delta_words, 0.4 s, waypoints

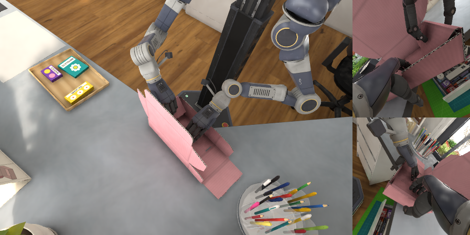R 42 737 486, 6 100 -7, 67 -9 -74, 50, tips 15 14 124, 21 80 125, 5 79 125, -13 79 122, -28 82 109. L 166 801 420, -15 98 -15, 70 22 68, 96, tips 15 13 123, 21 -106 124, 4 -109 125, -12 -106 121, -28 -103 103. Base. Camera 1554, 10 86 51, 99 -11 0

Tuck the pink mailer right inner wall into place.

R left 2 down 6 tipaway 0 close 1t500500500i500500500m499499501r500500500l500500500 L right 1 down 6 tipaway 1 tipright 1t500500500i500500500m500507502r500500500l500499500 B500500500
